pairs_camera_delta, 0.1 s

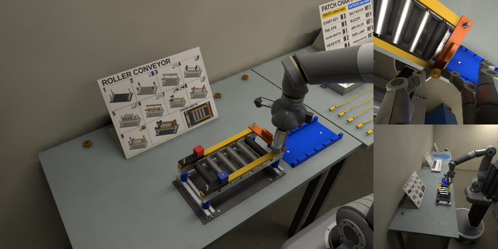R 298 59 955, 4 71 70, 51 -62 60, 22, tips 0 -24 175, 30 108 170, 0 22 177, -30 111 167. Base. Camera 1635, -1 -74 -67

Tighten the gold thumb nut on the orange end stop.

position x=+1 y=-1 z=+0 rotation rx=+0.0 ry=+15.2 rz=+14.4 grip=-15 thumb thumb_x=+0 thumb_y=+19 thumb_z=-7 index index_x=+0 index_y=+1 index_z=+0 middle middle_x=+0 middle_y=-29 middle_z=-13 ring ring_x=+0 ring_y=-8 ring_z=+5 | base forward=+0 left=+0 turn_left=+0.0
